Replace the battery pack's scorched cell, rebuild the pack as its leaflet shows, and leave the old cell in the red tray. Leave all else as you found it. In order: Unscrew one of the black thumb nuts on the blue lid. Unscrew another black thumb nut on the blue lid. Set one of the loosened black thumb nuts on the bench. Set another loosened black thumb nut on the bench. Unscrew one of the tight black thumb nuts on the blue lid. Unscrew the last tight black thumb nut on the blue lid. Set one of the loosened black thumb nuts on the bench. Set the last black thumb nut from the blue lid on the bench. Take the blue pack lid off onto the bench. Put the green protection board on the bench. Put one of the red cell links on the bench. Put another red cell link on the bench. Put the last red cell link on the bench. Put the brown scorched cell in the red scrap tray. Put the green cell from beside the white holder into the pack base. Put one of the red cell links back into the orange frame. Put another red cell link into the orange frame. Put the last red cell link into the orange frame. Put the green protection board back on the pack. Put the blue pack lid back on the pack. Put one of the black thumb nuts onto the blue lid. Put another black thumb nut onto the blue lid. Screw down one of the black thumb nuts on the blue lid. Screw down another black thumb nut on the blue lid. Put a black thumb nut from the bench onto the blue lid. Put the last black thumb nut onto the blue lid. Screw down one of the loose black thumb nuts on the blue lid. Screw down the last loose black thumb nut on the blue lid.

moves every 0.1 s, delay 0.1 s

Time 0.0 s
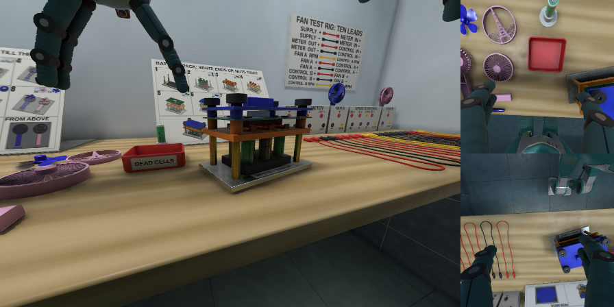C515 R557466304500600500405500468126t500425646i512574647m488574647e622437281 L466489307500600500595500532126t500575645i512426647m488426647e402458278 E481515

hold
R500497500 L500497500
R500491499e500489496 L500491500e501492499
R500483499501500500500e501479493 L500482500501500500500e502485498
R500476499e501471490 L500475499e503478497
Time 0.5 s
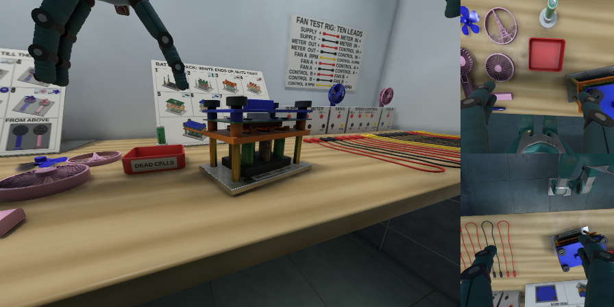C515 R557465303500600501405500468126t500425646i512574647m488574647e622435279 L466487306500600501595500532126t500575645i512426647m488426647e403457277 E481515

R500474499e500468488 L500473499e503475496
R500476500e500469488 L500476500e502476496
R500479500e500471489 L500479500e502478496
R500480500e500470488 L500480500e502478495
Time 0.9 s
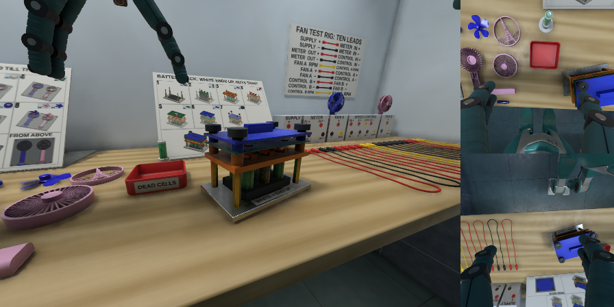C515 R557464302500600501405500468126t500425646i512574647m488574647e622431274 L466486305500600501595500532126t500575645i512426647m488426647e404456275 E481515

R500481499501500500500e500468486 L500481500501500501500e502478494
R500480499e499464482 L500480499e502476493
R500481500e497461480 L500481499500500500500e502477493
R500483501499500500500e495458479 L500484500e502479492
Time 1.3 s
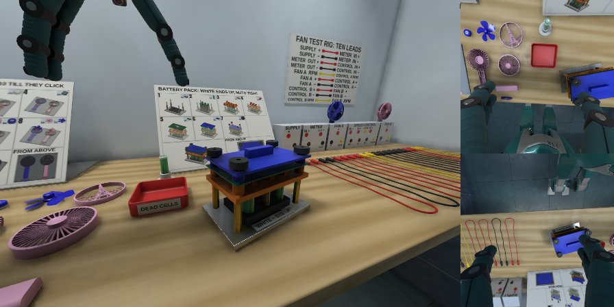C515 R558466301500600502405500468126t500425646i512574647m488574647e621426265 L467487303499600502595500532126t500575645i512426647m488426647e405456271 E481515

R500489502e493456478 L500491501499500499500e502481491
R500497502499500500500e492468483 L500499502
L499503501499500500500
R499502501
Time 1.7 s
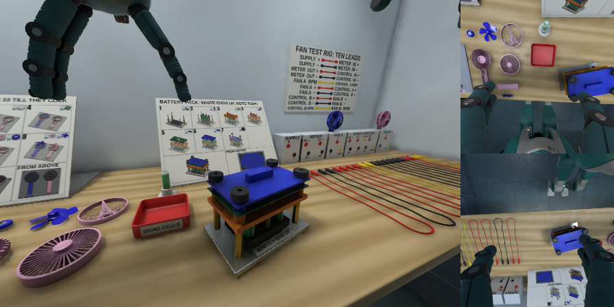C515 R558471300500600499405500468126t500425646i512574647m488574647e619420258 L467494303500600500595500532126t500575645i512426647m488426647e406459268 E481515

hold
hold
B500500499
B498500491
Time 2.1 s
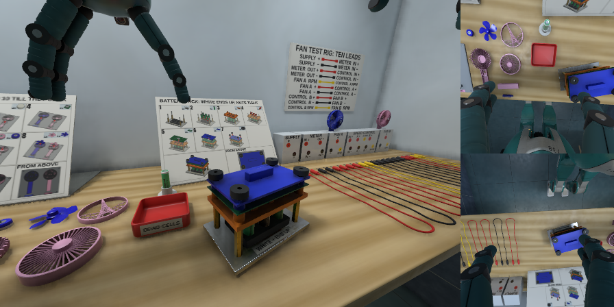C515 R558470300500600500405500468126t500425646i512574647m488574647e619420258 L467492303500600500595500532126t500575645i512426647m488426647e406459268 E481515

B495500474
B491500456
B488500444
B488501442
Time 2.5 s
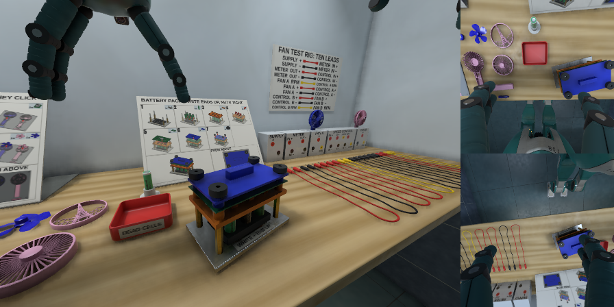C515 R558470300500600500405500468126t500425646i512574647m488574647e619420258 L467492303500600500595500532126t500575645i512426647m488426647e406459267 E481515

B489501446
B492500458
B495500476
hold
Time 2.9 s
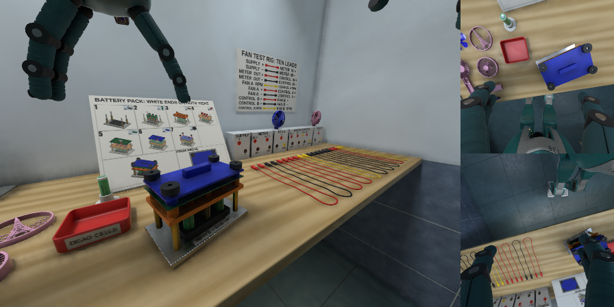C515 R558470300500600500405500468126t500425646i512574647m488574647e619420258 L467492303499600500595501532126t500575645i512426647m488426647e406459268 E481515

hold
hold
hold
hold
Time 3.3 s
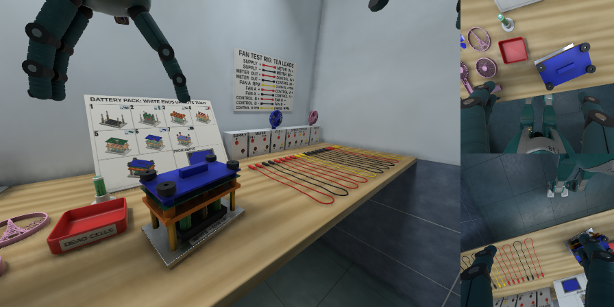C515 R558470300500600500405500468126t500425646i512574647m488574647e619420258 L467492303500600500595500532126t500575645i512426647m488426647e406459267 E481515

hold
L500500500
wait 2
E507506
E526520
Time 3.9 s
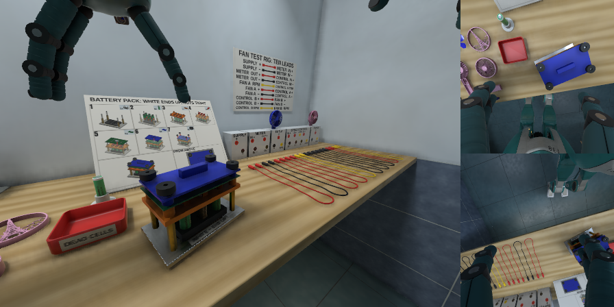C516 R558470300500600500405500469126t500425646i512574647m488574647e619420257 L467492303500600500595500531126t500575645i512426647m488426647e406458268 E482515

E546536
E552540
E539530
hold
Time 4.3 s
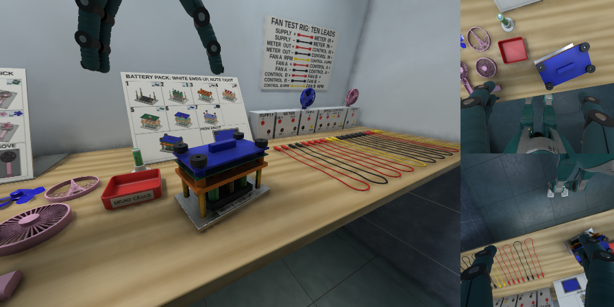C524 R571467289500600500401500487126t500425646i512574647m488574647e623416235 L482489309500600500599500513126t500575645i512426647m488426647e415455285 E492524

hold
hold
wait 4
R501500501
R502500503501501502500
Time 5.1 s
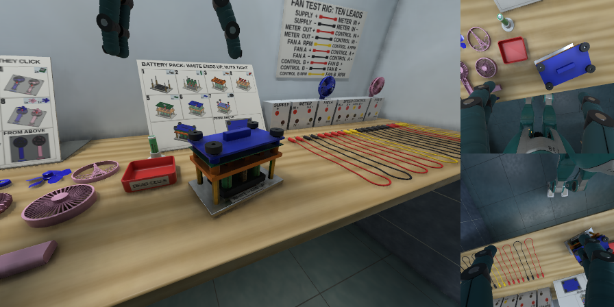C525 R573466287500600500401500490126t500425646i512574647m488574647e623416232 L484488309500600500599500510126t500575645i512426647m488426647e417455288 E494525

R505501507502503504500
R507502511502505506500
R509503514502506507500e512516503
R510504518503506508500e514520504
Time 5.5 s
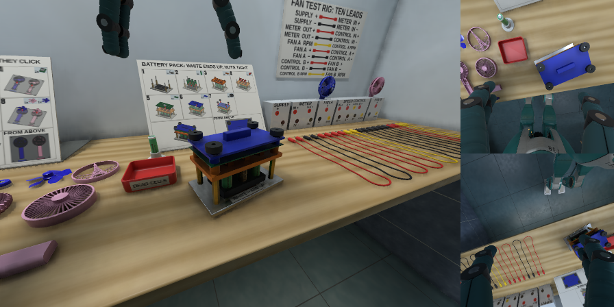C525 R575467290493600503400493495126t500425646i512574647m488574647e627422233 L484488309500600500599500510126t500575645i512426647m488426647e417454288 E494525

R510507521503507510500e515526508
R509510524503507511500e516531512
R506513528502507511500e514534518
R501517531501507511500e511535523
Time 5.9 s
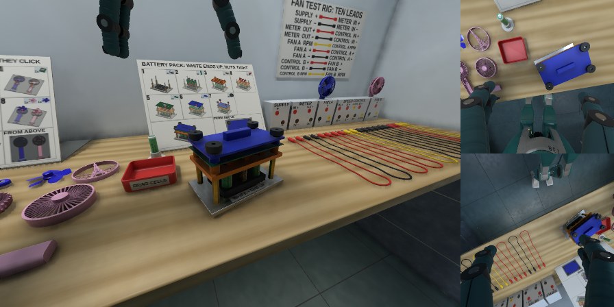C525 R578470300479597508403478504126t500425646i512574647m488574647e634434238 L484488309500600500599500510126t500575645i512426647m488426647e417454288 E494525

R495522534500506511500e507537529
R487523535500504510500e501534534
R478526536499503508500e495533540
R470527537498501506500e488531546
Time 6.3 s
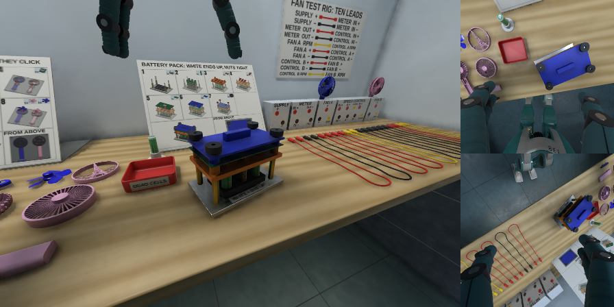C525 R575479315464593510408463512126t500425646i512574647m488574647e635450253 L484488309500600500599500510126t500575645i512426647m488426647e417455288 E494525

R462525535498499504500e481524547
R455525531498497501500e474519549
R450521526498495498500e468511548
R448519519497494495500e463506546
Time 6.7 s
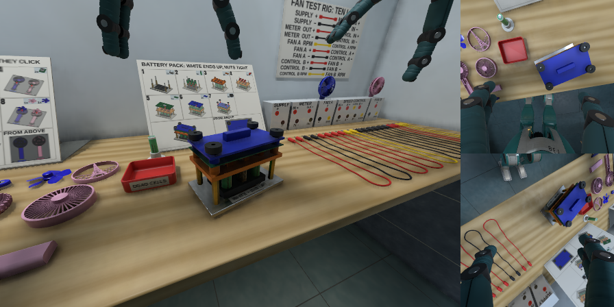C525 R557490329460592504409460511126t500425646i512574647m488574647e624459274 L484488309500600500599500510126t500575645i512426647m488426647e417455288 E494525

R449513513498492493500e460501542
R451511507498491491500e457496538
R454508504499491490500e456491533
R459504503501492489500e457487527
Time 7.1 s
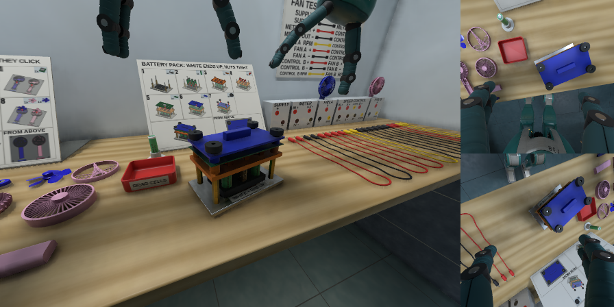C525 R536496334471596496404471501126t500425646i512574647m488574647e606457291 L484488309500600500599500510126t500575645i512426647m488426647e417454288 E494525

R463504501501493488500e458487522
R468502500502494488500e461486517
R473500500503494490500e467487512
R478500500503495491500e471489509
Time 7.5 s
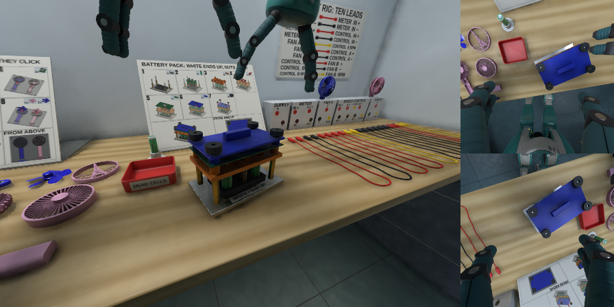C525 R521498334489599496401489491126t500425646i512574647m488574647e589452299 L484488309500600500599500510126t500575645i512426647m488426647e417455288 E494525

R484499500503497492500e476489506
R489498500503498494500e484491503
R493499500502498497500e490495502
R497500500
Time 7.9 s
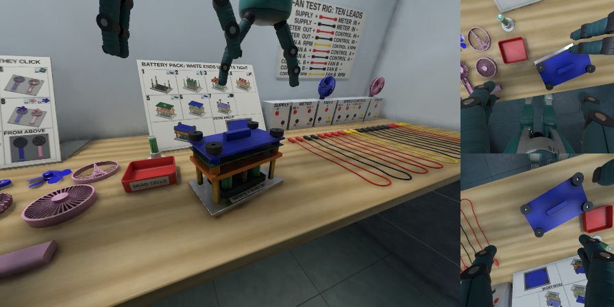C525 R515497335499600500401499486126t500425646i512574647m488574647e581448301 L484488309500600500599500510126t500575645i512426647m488426647e417455288 E494525

R499500500500500500500
hold
hold
R500502500500501500500t500501500i500499500m500499500 L500501500500503500500t500499500i500501500m500501500
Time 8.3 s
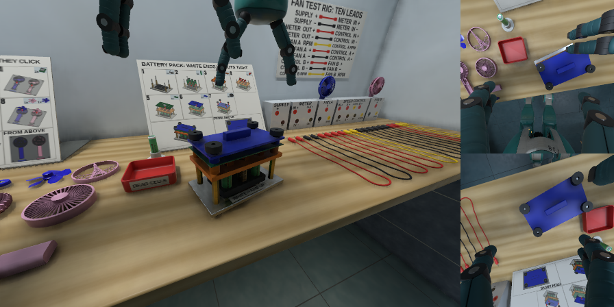C525 R514497335500600500401500485126t500425646i512574647m488574647e580448301 L484488309500600500599500510126t500575645i512426647m488426647e417454288 E494525

R500513499500508500500t500509500i500491500m500491500 L503505498500520500500t500491500i500509500m500509500e497485497
R500525499500516500500t500512500i500488500m500488500 L505509497500538500500t500488500i500512500m500512500e495473494
R500528498500518500500t500511500i500489500m500489500 L506511496500548500500t500489500i500511500m500511500e497484496
R500523498500515500500t500508499i500490499m500490499 L506512495500550500500t500492500i500511500m500511500e502503501
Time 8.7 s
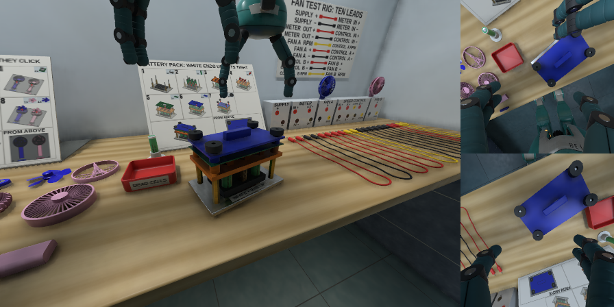C525 R514505334500600500400500504109t500436646i512562647m488562647e581451301 L486491308500600500593501464109t500564646i512438647m488438647e416448286 E494525

R500515499500509500500t500506500i500489500m500489500 L507513495500551500500t500493500i500511500m500511500e503512503
Rt500506500i500489500m500489500 L507512496500552500500t500494500i500511500m500511500e504513504
Rt500506500i500488500m500488500 L508512495499552500500t500494500i500511500m500511500e505512504
Rt500507500i500489500m500489500 L508513495499552500500t500494500i500511500m500511500
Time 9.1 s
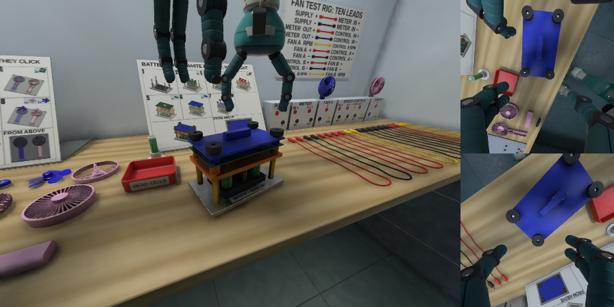C525 R514509334500600500401500512088t500444646i512549647m488549647e582453301 L489497306500600500542500409088t500556646i512450647m488450647e418453288 E494525

Rt500508500i500489500m500489500 L508511496500552500500t500493500i500511500m500511500
Rt500508500i500488500m500488500 L507513496500551500500t500492500i500511500m500511500
Rt500509500i500488500m500488500 L506512496500551500500t500491500i500512500m500512500
Rt500509500i500488500m500488500 L506513496500552500500t500491500i500512500m500512500
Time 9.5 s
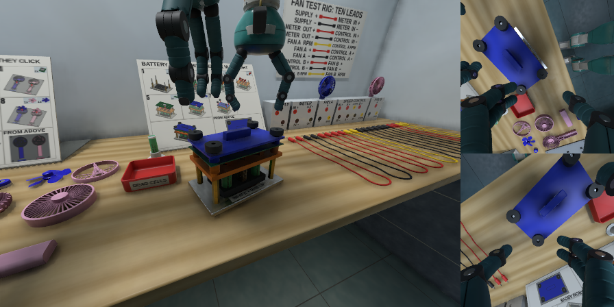C525 R514509334500600500401500512065t500453646i512535647m488535647e582453301 L492502304500600500468500405066t500547646i512463647m488463647e421458289 E494525

Rt500509500i500490500m500490500 L506514496500552500500t500491500i500512500m500512500
Rt500511500i500494500m500494500 L505514496500551500500t500491500i500506500m500506500
Rt500512500i500496500m500496500 L505512496500547500500t500489500i500504500m500504500
Rt500512500 L504510496500540500500t500488500
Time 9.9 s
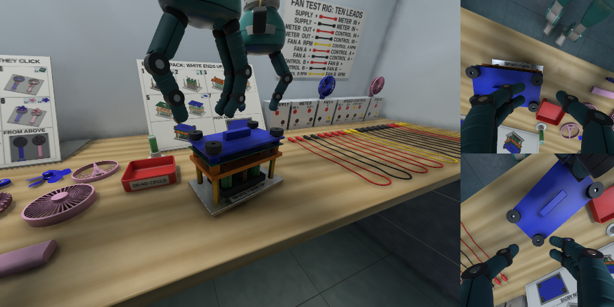C525 R514509334500600500401500512043t500466646i512526647m488526647e582453301 L495508302500600500412500452045t500536646i512473647m488473647e422463290 E494525

Rt500503499i500496499m500496499 L502506497500524500500t500498499i500504499m500504499
Rt500503500i500499500m500499500 L501502499t500495498i500506498m500506498
Rt500503500 Lt500497499i500501499m500501499
Rt500503500i500501500m500501500 Lt500492499i500503500m500503500
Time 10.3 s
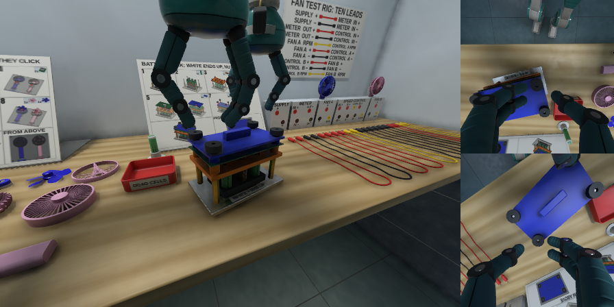C525 R514509334500600500401500512035t500472646i512524647m488524647e582453301 L495509302500600500404500472034t500529645i512478646m488478646e423464290 E494525

R501502500 L500501500t500489498i500505499m500505499
R500510501 L500509499499500500500t500499501i500498501m500498501
R500518502 L501519499i500496501m500496501
R499521502 L501522499
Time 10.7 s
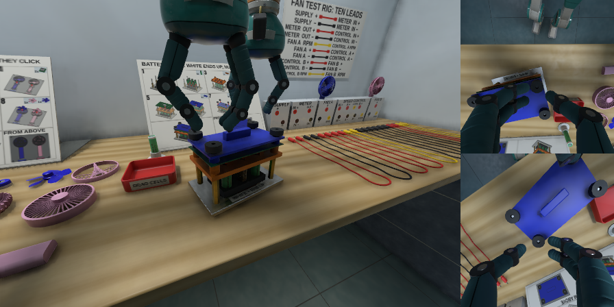C525 R514513334500600500401500512034t500474646i512525646m488525646e582455302 L495513302500600499404500472029t500524645i512478646m488478646e423466290 E494525

R500518501t500504500i500496500m500496500 L500519499t500497500i500504500m500504500
R500511500t500512500i500489500m500489500 L500511499t500490500i500509500m500509500
Rt500504499i500498499m500498499 Lt500497499i500502499m500502499
Rt500502500i500498500m500498500 Lt500493498i500505499m500505499
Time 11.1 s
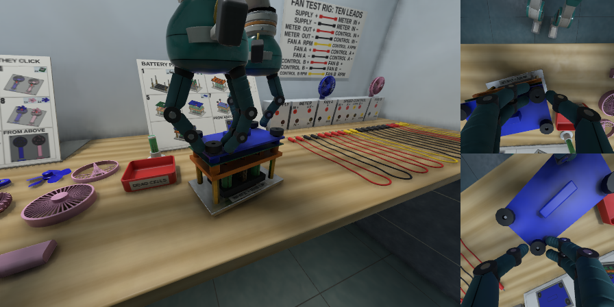C525 R514518334500600500401500512021t500480646i512518646m488518646e582458302 L495519301500600500404500472021t500520646i512482646m488482646e422469290 E494525

Rt500501500i500499500m500499500 Lt500491496i500506498m500506498
Rt500507498i500495499m500495499 Lt500489496i500508498m500508498
Rt500511497i500492498m500492498 Lt500489496m500507498
Rt500513495i500491497m500491497
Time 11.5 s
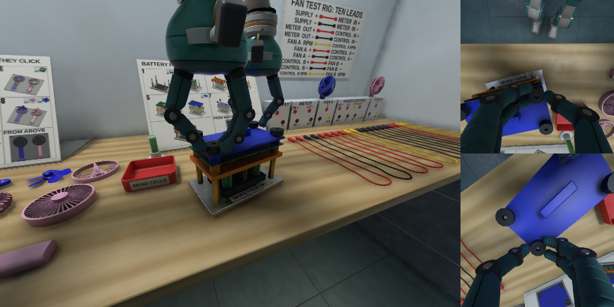C525 R514518334500600500401500512018t500482645i512517646m488517646e582458302 L495519301500600499404500472016t500518644i512485645m488484646e422469290 E494525

hold
hold
R499499500500496500500 L501499500500496499500
R499499501500475500500 L501499501500475500500
R499499501500453500500 L501499501500453500500
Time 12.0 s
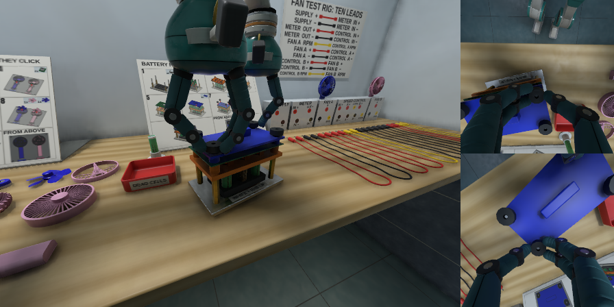C525 R514518335500600500400500497017t500482645i512516646m488516646e582458302 L495519301500600499409500458016t500518644i512485645m488484646e422469290 E494525

R499499501500442500500 L501499501500442500500
R499499500500439500500 L500499501500439500500
R499499500500439500500 L500499501500438500500
R500500500500439500500 L500499502500438501500i500505499
